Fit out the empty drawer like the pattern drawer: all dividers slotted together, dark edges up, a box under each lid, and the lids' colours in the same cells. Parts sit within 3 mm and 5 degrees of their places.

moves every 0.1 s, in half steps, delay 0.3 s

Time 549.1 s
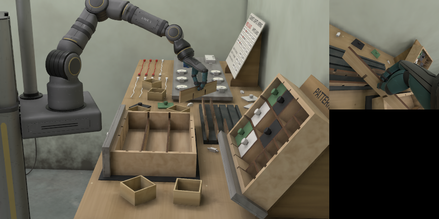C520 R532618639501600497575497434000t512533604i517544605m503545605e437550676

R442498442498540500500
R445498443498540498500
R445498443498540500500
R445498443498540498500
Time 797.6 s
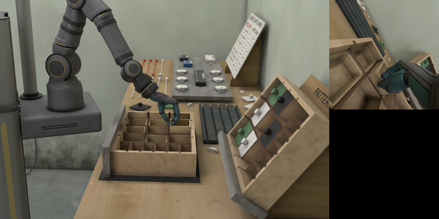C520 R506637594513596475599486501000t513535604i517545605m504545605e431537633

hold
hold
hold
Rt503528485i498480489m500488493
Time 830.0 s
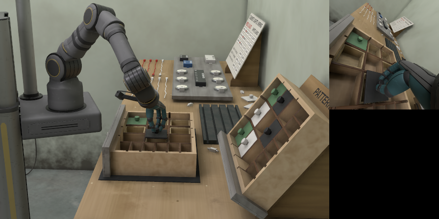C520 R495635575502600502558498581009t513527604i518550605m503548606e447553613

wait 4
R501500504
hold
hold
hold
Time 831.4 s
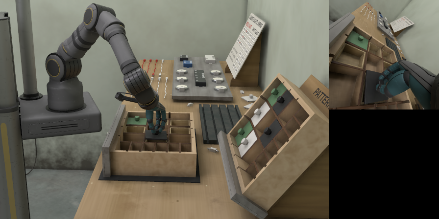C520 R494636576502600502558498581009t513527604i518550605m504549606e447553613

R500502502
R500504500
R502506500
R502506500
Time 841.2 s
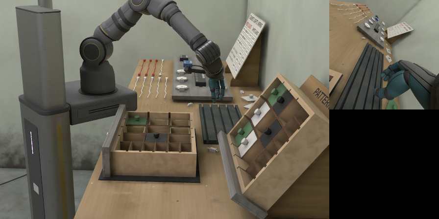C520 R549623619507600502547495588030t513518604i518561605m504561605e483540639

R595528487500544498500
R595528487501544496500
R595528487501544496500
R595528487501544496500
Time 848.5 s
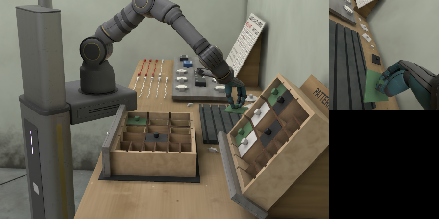C520 R561625612510599499583492555008t513528604i518550605m502548605e486543640

R403502501500480502500
R403502501500482502500
R403502501500482502500
R403500501502480502500
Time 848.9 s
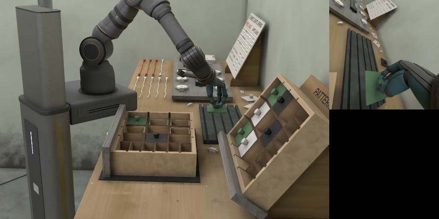C520 R545626612511599501576492564007t512528604i520550605m502547605e479536639

R405502501502480502500
R413504502502482502500
R423510502500484502500
R445520501500488502500
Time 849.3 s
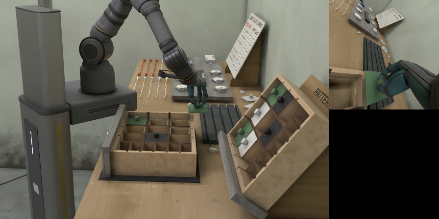C520 R528626612510599502569492572007t512528604i520550605m502547605e472532639

R467528501e511510496
R486528500t503517494i497489496m501495498
R498520500t503516494
hold
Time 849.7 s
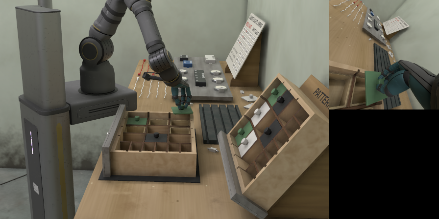C520 R516628612510599503562492578007t512528604i520550605m502547605e468529638

hold
hold
R500500502
hold
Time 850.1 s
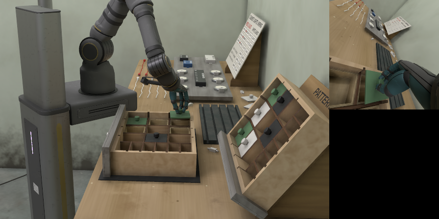C520 R515631612509600503562492578008t514528604i518551605m503547605e470531637

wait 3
R502500500500504498500
R500500500501508496500
R500502500
R500504500
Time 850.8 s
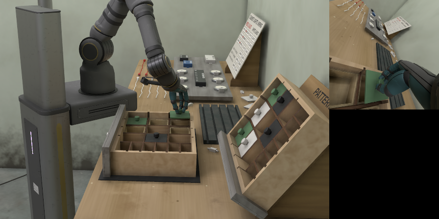C520 R514631612509600503562492578008t514528604i518551605m503547605e470531637

R500508500
R502508500
R502510500
R502512500
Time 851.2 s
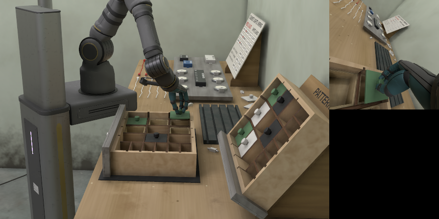C520 R514631612511599503564491576008t514528604i518551605m503547605e470531637

R502514502
R502514502
R502514502
R502514502
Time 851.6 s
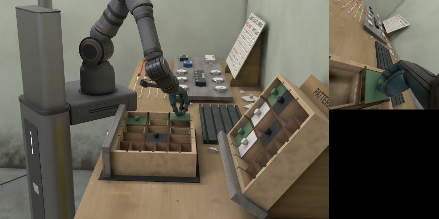C520 R515633612511599503564491576008t514528604i518551605m503547605e471532636

R504514503
R504512503
R502508502t501515494i499487494
hold
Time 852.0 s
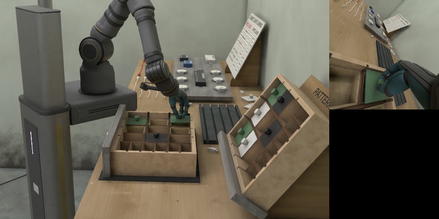C520 R515636612511599503564491576008t514528604i518551605m503547605e472533636

hold
hold
hold
hold
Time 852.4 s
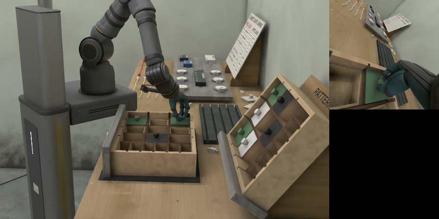C520 R515638612511599503564491576008t514528604i519550605m503547605e473534635

R500500500502502500500
R500502500
hold
R502502500
R502502500
R502504502
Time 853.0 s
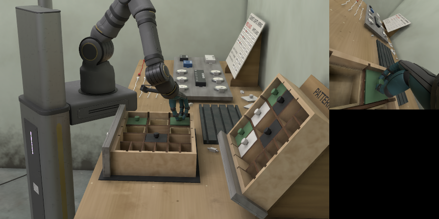C520 R515638612511599503565490575008t514527604i519550604m503547605e474534635

R502504502
R502504502
hold
R500504500
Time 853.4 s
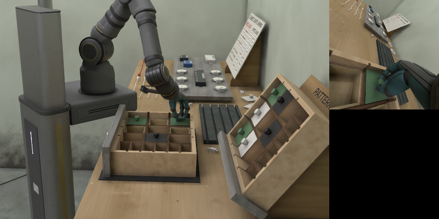C520 R515638612511599504565490575008t514527604i519550604m503547605e474534635

hold
R500504500
Rt500517494i498487495m501495497
Rt501520493i498485494m501494497
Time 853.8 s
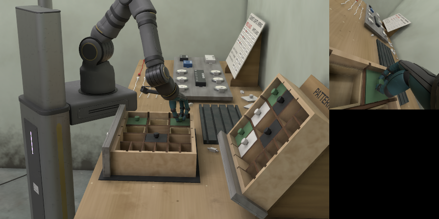C520 R515639612511599504565490575008t514528604i519550604m503547605e474535634

Rt501522491i498483493m501493496
Rt502523490
hold
hold
hold
R502500500
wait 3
Rt501514495i499489496m501495498
Rt500502500i500498500m500499500
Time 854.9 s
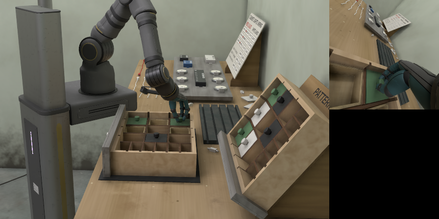C520 R515639612511599504565490575008t513529603i518551605m503548605e474535634

Rt500499500i500501500m500501500
Rt500499500i500501500m500502500
Rt500499499i500502499m500502499
Rt500498500i500502500m500503500
Rt500495500i500505500m500509500
Rt499494500i500505500
Rt499496501i500502500m501505500
hold
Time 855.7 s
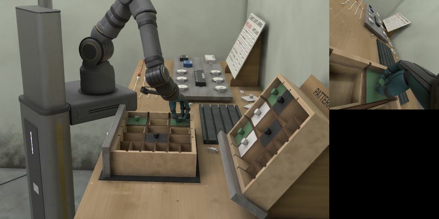C520 R515639612511599504565490575015t514525604i518555605m503551605e474535634

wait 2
R502496502
R500488502
R500478502
R500472500
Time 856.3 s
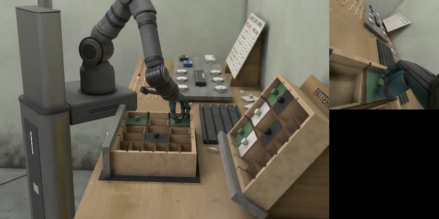C520 R515639612511599504565490575024t513520605i518558605m504558605e474535634

R502472500
R502478500
R502486502
hold
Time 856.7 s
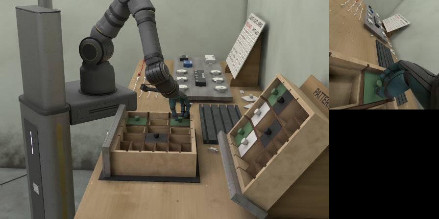C520 R515636612511599503565490575024t513520605i518558605m504558605e473533635

hold
hold
R504492503500506500500t500498500i500503500m500503500
R510484504500512500500
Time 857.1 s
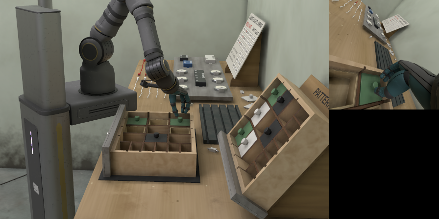C520 R515633612511599504565490575024t513520605i518558605m504558605e471532636

R528484513500522500500t500498500
R551490520502530502500
R576498532502536502500
R595502540502538502500
R604506543502540500500
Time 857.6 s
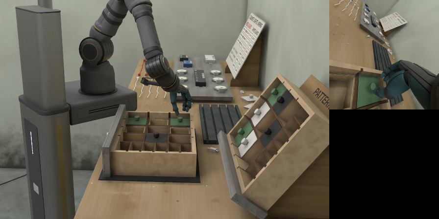C520 R516631613511599503569490571029t513519605i518560605m504560605e469531638

R608508544502540500500
R608510544502540500500
R608510544500540502500
R608510544500542500500
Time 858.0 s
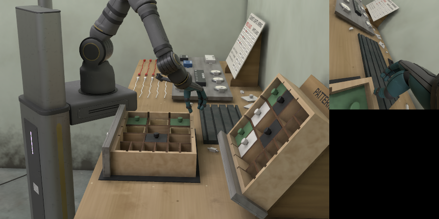C520 R531632619510599502583491555029t513519605i518561605m504561605e471531642

R606508543500542500500
R606508543502542500500
R608508544502540500500
R608508544500540500500
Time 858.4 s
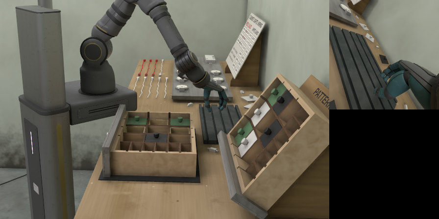C520 R549633626509600500594491533029t513519605i518561605m504561605e476533646

R610506544500540500500
R611506542500542500500
R611506542502542500500
R611506542500542500500
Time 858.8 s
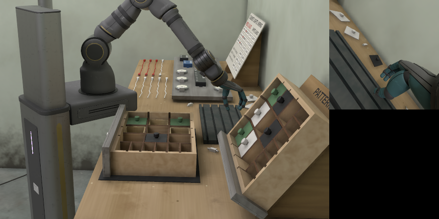C520 R567635633508600500599492509029t513519605i518561605m504561605e484539652

R608506544500540500500
R601514543498536500500
R585526538498532500500
R556540529498522500500
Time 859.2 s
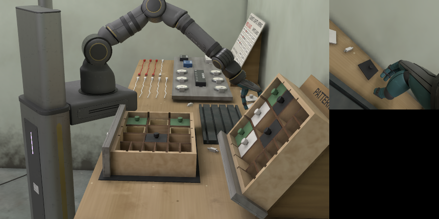C520 R585636640506600500599494485029t513519605i518561605m504561605e493552665

R530546517
R511538506
R504526501
R500514500
